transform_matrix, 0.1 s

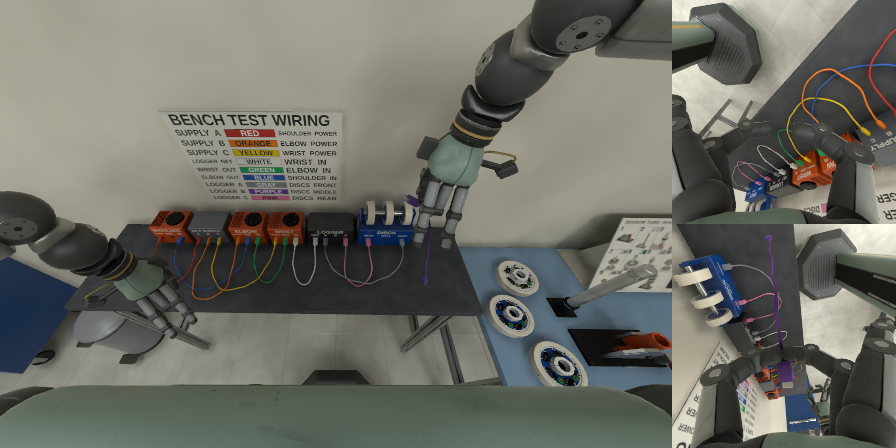R 430 -168 383, -4 18 -98, -99 11 6, 0, tips 0 -11 128, 23 97 134, 0 6 130, -23 96 135. L 346 392 161, 5 -17 -98, 82 57 -6, 16, tips 0 17 129, 23 -102 129, 0 -16 130, -23 -101 131. Base. Head 0 51. Camera 130 -2 703, 63 0 -78, 0 -100 0
right matrix: -0.119 -0.992 -0.037 0.430 -0.977 0.111 0.182 -0.168 -0.176 0.058 -0.983 0.383; gripper: 0.000; thumb: 0.000 -0.011 0.128; index: 0.023 0.097 0.134; middle: 0.000 0.006 0.130; ring: -0.023 0.096 0.135
left matrix: -0.567 0.822 0.051 0.346 0.806 0.566 -0.174 0.392 -0.172 -0.058 -0.983 0.161; gripper: 0.016; thumb: 0.000 0.017 0.129; index: 0.023 -0.102 0.129; middle: 0.000 -0.016 0.130; ring: -0.023 -0.101 0.131
base: 0.000 0.000 0.000
head: 0.002 0.890

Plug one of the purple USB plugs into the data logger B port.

right matrix: -0.119 -0.992 -0.037 0.430 -0.978 0.111 0.179 -0.167 -0.174 0.057 -0.983 0.383; thumb: 0.000 -0.009 0.127; index: 0.023 0.101 0.130; middle: 0.000 0.002 0.128; ring: -0.023 0.100 0.131
left matrix: -0.566 0.823 0.051 0.346 0.806 0.566 -0.176 0.393 -0.173 -0.059 -0.983 0.161; middle: 0.000 -0.017 0.130; ring: -0.023 -0.103 0.129
base: 0.000 -0.034 0.000
head: 0.003 0.888
